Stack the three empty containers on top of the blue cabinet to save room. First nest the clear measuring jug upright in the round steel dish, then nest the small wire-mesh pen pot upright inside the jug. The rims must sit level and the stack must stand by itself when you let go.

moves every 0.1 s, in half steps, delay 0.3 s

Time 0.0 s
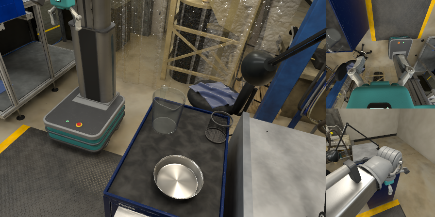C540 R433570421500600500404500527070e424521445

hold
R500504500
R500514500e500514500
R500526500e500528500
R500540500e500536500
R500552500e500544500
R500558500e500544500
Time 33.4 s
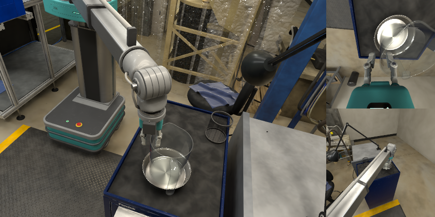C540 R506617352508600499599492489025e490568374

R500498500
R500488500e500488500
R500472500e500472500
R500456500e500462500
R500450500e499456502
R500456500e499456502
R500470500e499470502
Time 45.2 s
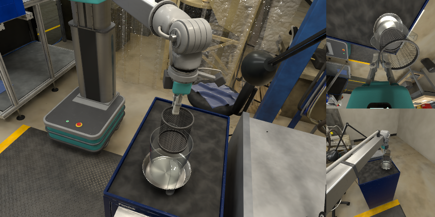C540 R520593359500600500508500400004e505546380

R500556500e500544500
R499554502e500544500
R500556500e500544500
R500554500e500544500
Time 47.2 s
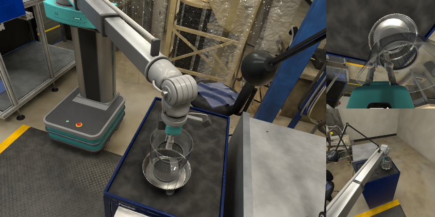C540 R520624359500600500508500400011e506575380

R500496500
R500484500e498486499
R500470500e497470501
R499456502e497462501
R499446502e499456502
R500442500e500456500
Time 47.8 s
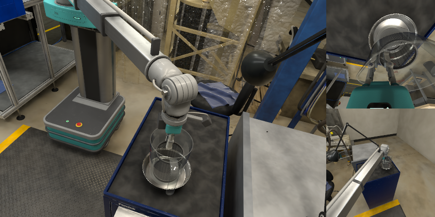C540 R520622359500600500508500400011e506572380

R500444500e500456500
R500442500e500456500
R500444500e500456500
R500442500e500456500
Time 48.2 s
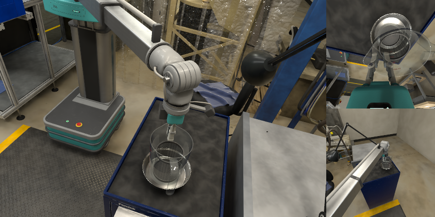C540 R520612359500600500508500400011e506562380

R500444500e500456500
R500452500e500456500
R500466500e500466500
hold
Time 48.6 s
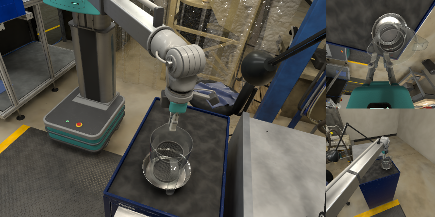C540 R520602359500600500508500400011e506552380

hold
R492502514500500500540
R481498531500500500540
R471498548500500500540
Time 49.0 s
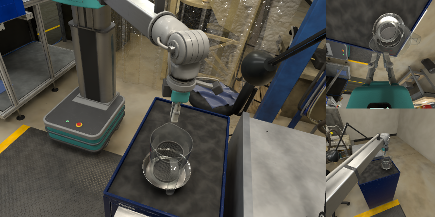C540 R520597359500600500508500400011e506548380

R467498555500500500540
R464500558500500500540
R464500555500500500537
R469500547
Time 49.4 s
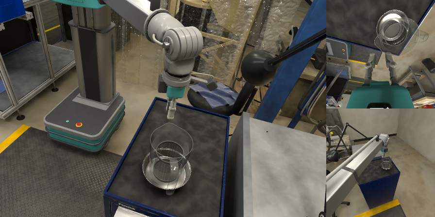C540 R515597367500600500508500400029e500548389

R478500536
R486500522
R493500512
R497500505
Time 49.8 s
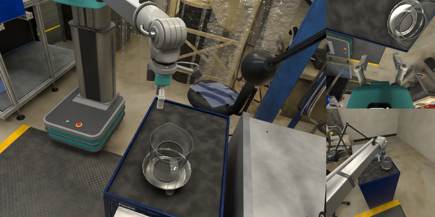C540 R508597378501600500508500400063e493548399

hold
hold
hold
hold
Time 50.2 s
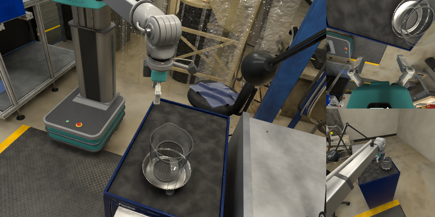C540 R506597380500600500508500400070e492548401

hold
hold
hold
hold
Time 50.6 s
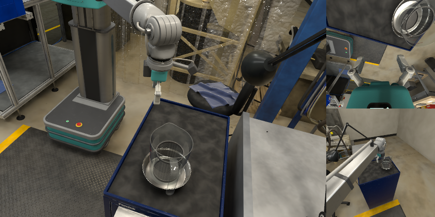C540 R507597380500600500508500400070e492548401

hold
hold
hold
hold
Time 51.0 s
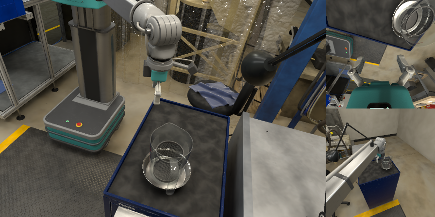C540 R507597380500600500508500400070e492548401

done
